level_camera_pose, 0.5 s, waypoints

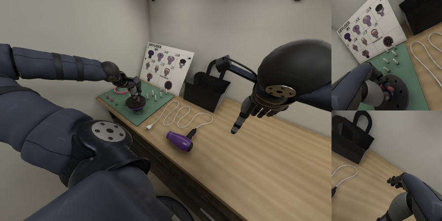R 241 262 227, 0 100 0, 76 0 65, 96, tips 15 -12 123, 21 106 124, 4 106 125, -13 107 122, -28 104 102. L -155 380 485, 0 100 0, -37 0 -93, 0, tips 15 -36 124, 16 -57 125, 7 -45 63, -10 -43 56, -22 -42 51. Base. Head 49 44. Camera 497, 0 70 72, 100 0 0
R560566307500600500576500565096t500500500i500500500m500500500r500500500l500500500 L461595371500600500463500407000t500500500i500500500m500500500r500500500l500500500 B500500500 E500500

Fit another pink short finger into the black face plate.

L461596371500600500463500407000t501490497i502510497l501500501
